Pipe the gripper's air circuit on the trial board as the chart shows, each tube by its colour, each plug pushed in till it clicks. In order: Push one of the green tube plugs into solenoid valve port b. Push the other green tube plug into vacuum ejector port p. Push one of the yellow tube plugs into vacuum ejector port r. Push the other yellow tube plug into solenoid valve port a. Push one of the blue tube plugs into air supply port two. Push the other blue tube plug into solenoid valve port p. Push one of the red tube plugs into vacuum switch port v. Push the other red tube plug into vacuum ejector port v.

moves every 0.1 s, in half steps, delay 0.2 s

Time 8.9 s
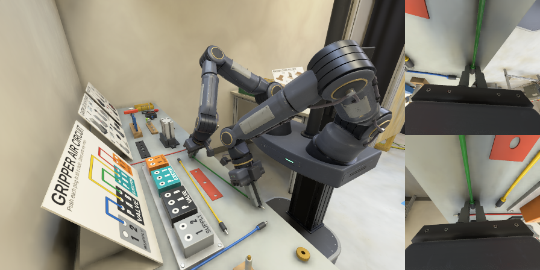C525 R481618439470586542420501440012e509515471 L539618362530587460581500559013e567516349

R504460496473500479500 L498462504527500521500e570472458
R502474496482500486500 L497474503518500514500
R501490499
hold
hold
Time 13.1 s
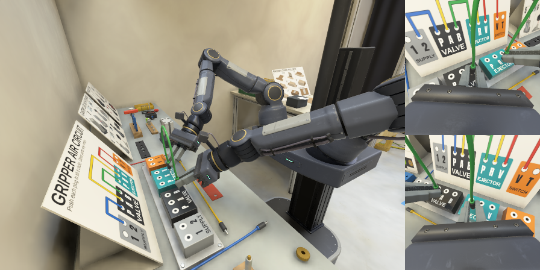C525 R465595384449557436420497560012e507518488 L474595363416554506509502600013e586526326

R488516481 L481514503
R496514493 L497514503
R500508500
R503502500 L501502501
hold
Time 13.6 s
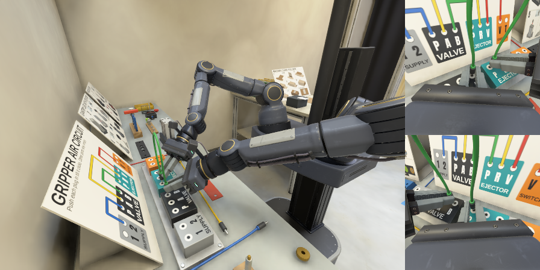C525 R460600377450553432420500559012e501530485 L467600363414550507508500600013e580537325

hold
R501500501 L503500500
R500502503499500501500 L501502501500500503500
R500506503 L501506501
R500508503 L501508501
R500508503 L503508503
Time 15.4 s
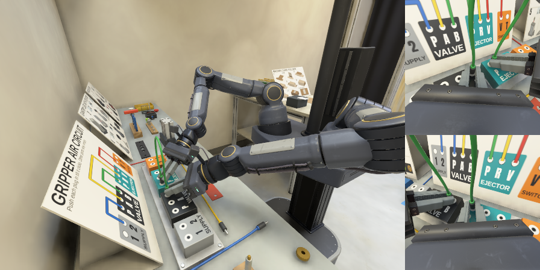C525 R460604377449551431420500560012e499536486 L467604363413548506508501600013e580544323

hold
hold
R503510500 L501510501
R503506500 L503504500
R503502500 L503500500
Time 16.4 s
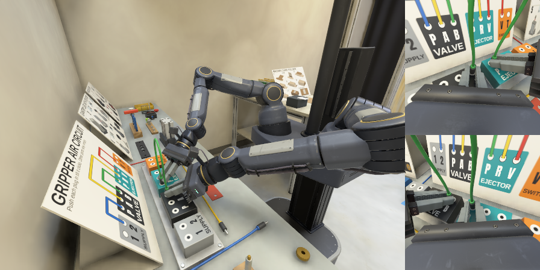C525 R460605377449552431419500559012e499536486 L467605363413549507508500600013e580544324

R501496501500502500510 L503496500500500500510
R501496501500502500508 L503496500500500500508
hold
hold
R506500503 L504500502
R512498513 L517496501
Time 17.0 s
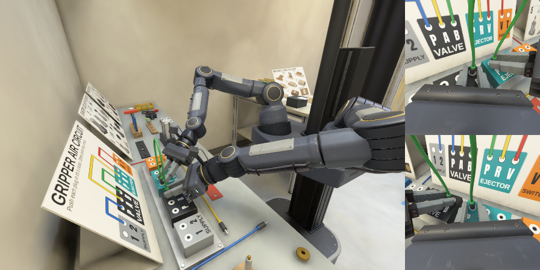C525 R459604377449552432420500560022e499536485 L467605363413550507508500600021e580543324

R518492526501500501500 L534492499499500499500
R528486542508502500500 L550486495495498491500
R528482552519504497500 L558482496488496484500
R526480552529506496500 L557478494483494475500
R519480551533510495500e553392460 L550480493480492469500
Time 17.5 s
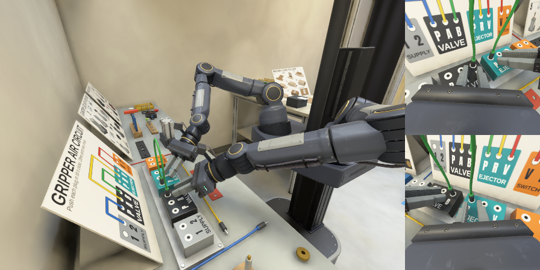C525 R464603384448555435421498561020e501532489 L475603362415553505507502600021e584539322

R516478550536512495500e559402455 L546478491479492468500
R514478552537512493506e559418460 L546478491479492468505e495410569
R515476549538510495500e548440470 L546476491477492469500e500434557
R515480546538506495500 L544480492478494466500e499456544
R515486546537502493500 L541486492478500466500
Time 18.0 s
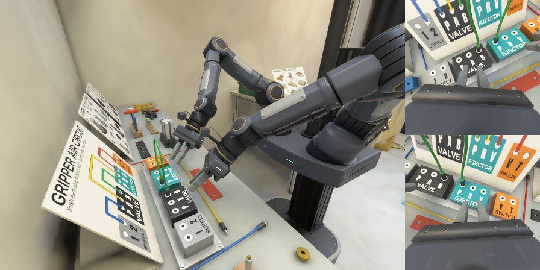C525 R468597397447574459426482565020e514507482 L488597360433573487503520598021e584511337

R512490543536498492500 L537490491480504466500
R511492539537494491500 L533492489480508466500
R508494536536490492500 L529496490482512468500
R505498533534486490500 L526500490483514469500
R504500531533484489500 L523502490485516468500
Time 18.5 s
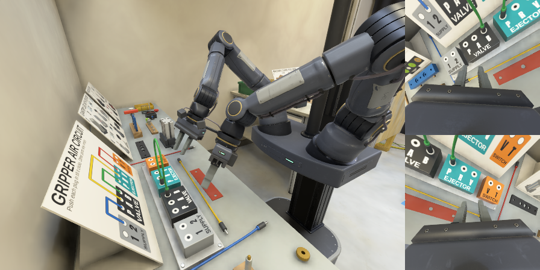C525 R472594409453587486423467555026e520501480 L497594357456586473515537592026e584503345

R501504528532482490500 L519502488486518470500
R500506527530480492500 L516504488487520471500
R499506525529480490500 L516506488487522471500
R499506523527480489500 L515508489487522471500
R498508521527478489500 L512508486490524471500
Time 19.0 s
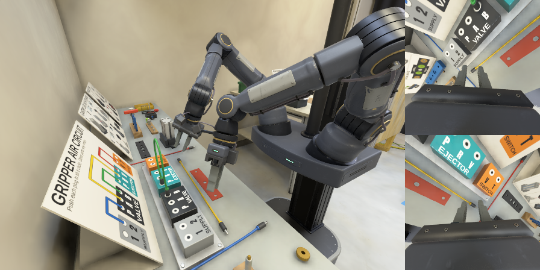C525 R472595416462592506412462530026e518503478 L503595354476591466541541582026e581505346

R496510520527476489500 L511510488490524471500
R496510520526476487500 L511508488491524473500
R495510518525476489500 L509510489491524473500
R495510518525476489500 L509510486491526473500
R495510518526476487500 L509512486491526473500
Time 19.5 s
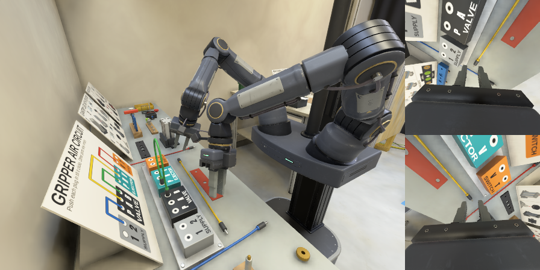C525 R471598422470593522405469502026e514507474 L505598350492592461568533566026e576509347

R496510520526476487500 L508510485491526473500
R495510518525476489500 L508510488491524473500
R493510519525474489500 L508510488491524473500
R493512519525474486500 L508512488491526473500
R495516518523476487500 L508516485493526474500
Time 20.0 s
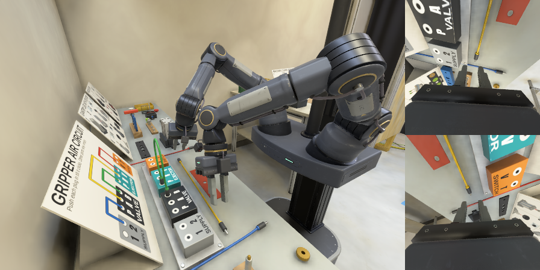C525 R469601427474589537405484473026e511512470 L507601346506589454588517545026e570514348

R495522515523478490500 L506520486493524474500
R497526511516486494500 L506526492495516483500
R500530506507494496500 L503530497496506493500
R503518503 L503520500499502499500
R501506501
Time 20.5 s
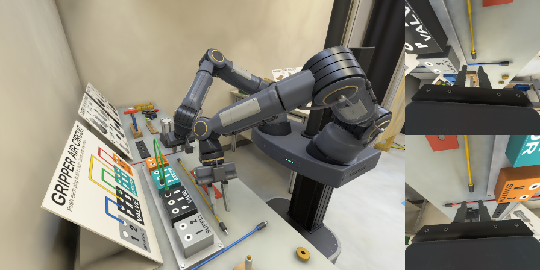C525 R467607430475584549411500455026e509518465 L508607343514584447597500526026e565519350

hold
hold
R503520494500504500500 L503510497500490500500
R506540492500506500500 L504522496500480500500
R505540493 L504528496500476500500
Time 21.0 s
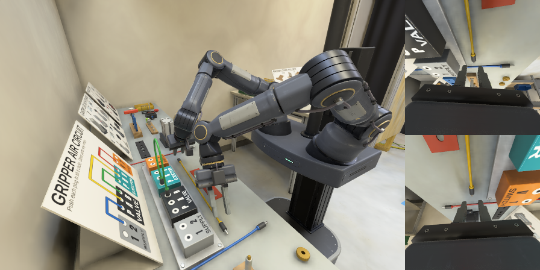C525 R467609431476584549411500455026e508519464 L508609343514584447597500526026e564520350

R503524497 L504526496500478500500
R503516500 L504522499500486500500
R501514501 L503520500
R501510501 L501516499
L501514499
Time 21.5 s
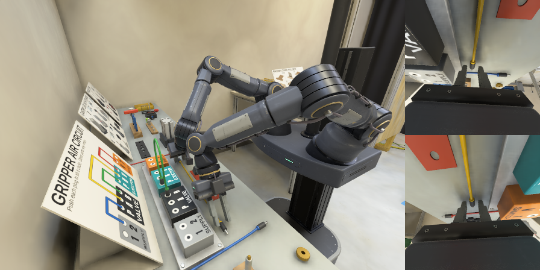C525 R468618429477584550410500457026e506525461 L509616342523584450591500542026e560527351

L503510500
hold
L501498501
R503498500500502500474 L501498501500500500475
L501498501
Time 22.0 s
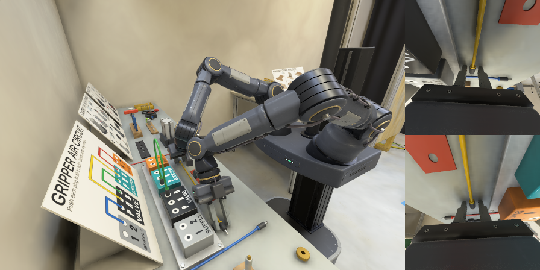C525 R468619429477584549410500457026e506526461 L509619342523583450591500542026e559529351

hold
R501498501
hold
hold
R501496501497500500500 L503496500501500501500
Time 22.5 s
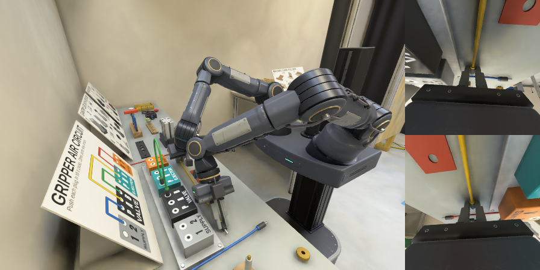C525 R468618429477584550409501458012e506526461 L509619342523583450591500542013e559529351

R503488500488500495500 L501486501512500508500
R503476500475500487500 L501476501525500513500
R503464497467498484500 L500466503533500516500
R502460496467500484500 L500460506533500516500
R504474496481500491500 L500472506521500511500
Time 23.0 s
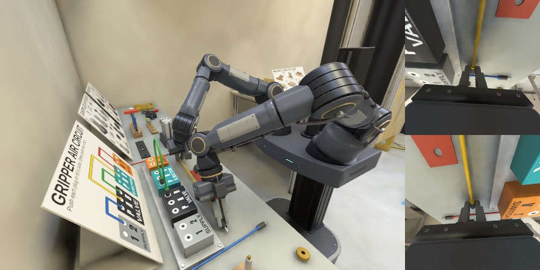C525 R468615429482590539409500458012e506523466 L509616342518590461591500542013e563526347

R503490500492500497500
hold
hold
L503498500
R501498499500502500500
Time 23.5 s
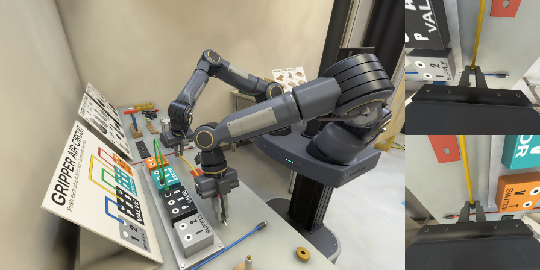C525 R468611429487596526410500457012e507519476 L508611343512595473591500542013e570522341

R503494494493508504500 L501494504502492509500
R506490489485514508500 L498490510505486517500
R509484486480520510500 L495484512506480522500
R509482483475524511500 L494482514507476526500
R505482482473526511500 L494482514509476527500
R507482481473526511500 L495482515509476527500
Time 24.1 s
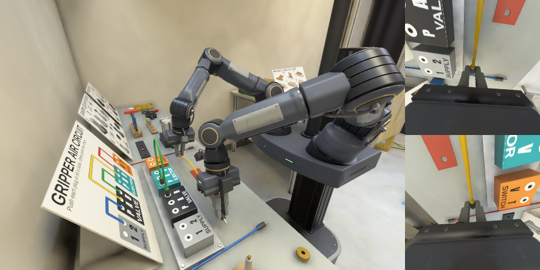C525 R469609426485597519406492467012e508516479 L508609344505597476586508551013e574519339

R508482482474526513500 L495482515509476527500
R507480483475526511500 L494480514507476529500
R507480483474526510500 L494480514507474529500
R507480483473526511500 L494480514509474527500
R505480482474526513500 L494480514509476527500
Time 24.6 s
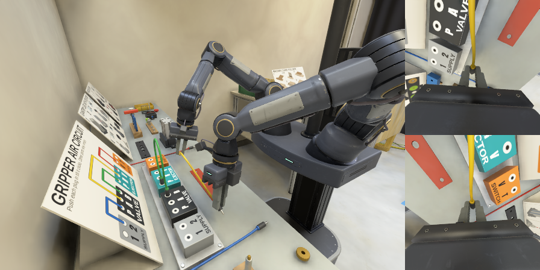C525 R470604421476597500403476495012e512510485 L506605348485597482568523570012e582513337

R504480480474524513500 L491480514509476527500
R505482479473524511500 L489482512509476527500
R502482479471524510500 L488482514510476529500
R501484477471524510500 L487482512510478529500e512486505
R500484476471524510500 L484484512510478529500
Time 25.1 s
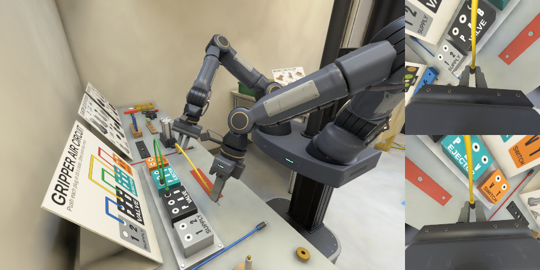C525 R471600416463592484409468525012e517503487 L503600352464592484542531585012e588506339

R497484473471524510500 L481486509513478529500
R496484471470524508500 L477486510513478529500
R493488468468522507500e496504490 L473486509513480529500
R490490466468520507500e488514492 L467488508516480529500
R486494461467518505500 L463494507518482529500
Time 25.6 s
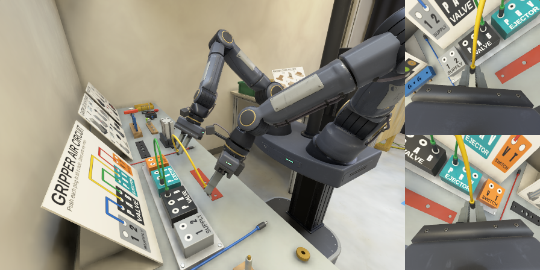C525 R470596409450581470420471553012e521499485 L498596354444582484515529595012e590502341

R484494455464518505500 L457494504520484531500
R480496454464518505500 L453496505520486531500
R477498454464516505500 L450498502518486529500
R472504448464514505500 L441504500517486531500
R466510447469512504500 L436508498516488526500
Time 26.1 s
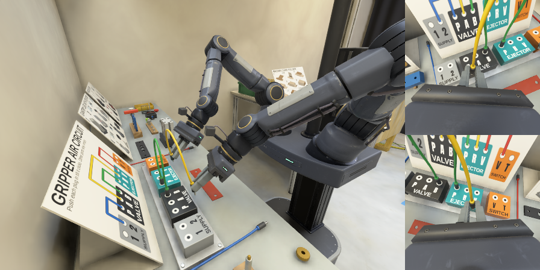C525 R466594398440567457432486572012e515506483 L487595356427567486494513599012e587509336

R463516456481508503500 L442516496510492518500
R469518472 L459518494
R484518485499500501500 L479518498
R497514497 L496514501
hold
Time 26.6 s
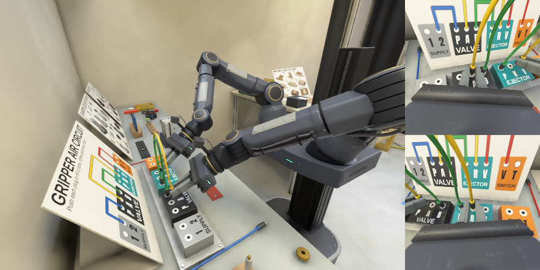C525 R456598386434555449439500580012e505521480 L472598355417554486484500599012e579527330

L503500500
hold
hold
R500502500 L503502500
R500504500497500500500 L503504500
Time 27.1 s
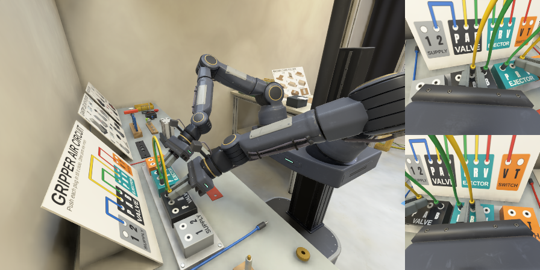C525 R456600385434555449439500579012e504523479 L471600355417554486484500599012e578529330

R500506500 L501506501
R501506501 L501506501
R501508501 L501508501
R501508501 L503510500
R503508500
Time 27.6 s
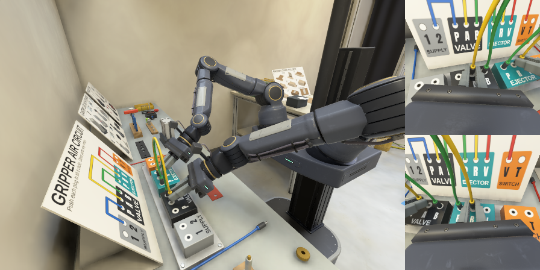C525 R456602385434554449439501580012e503525480 L471602355417554486484500599012e578530329

hold
hold
hold
R501510501 L503510500
R501516501 L503516500
R500520500 L500520500
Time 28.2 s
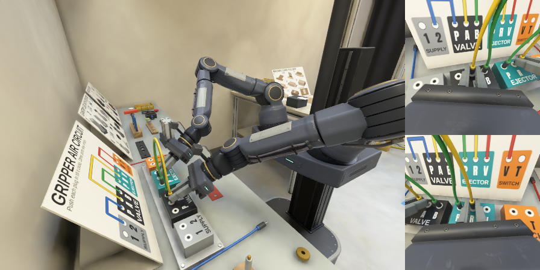C525 R456602385433553448439501580012e503526480 L471603355417554486484500599012e578531329

R500522500 L500520500
R500524500 L500524500
R501526499 L500526500
hold
hold
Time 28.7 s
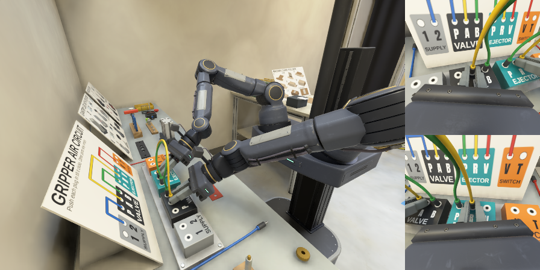C525 R456605385433553448439501580012e502529480 L471605355416553486484500599013e577534328

R501512499 L501512499
R503506500 L501506499
R503502500 L503502500
R501498501 L503498500
R501498501501500499500
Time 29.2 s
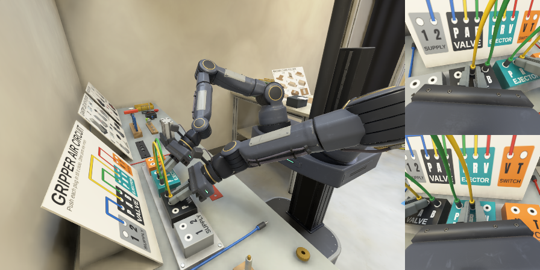C525 R456605385433553448439501580012e502529480 L471605355417553486484500599012e578534328

hold
hold
R503498500500500500510 L503498500500500500510
R503498500500500500508 L503498500500500500508
hold
hold
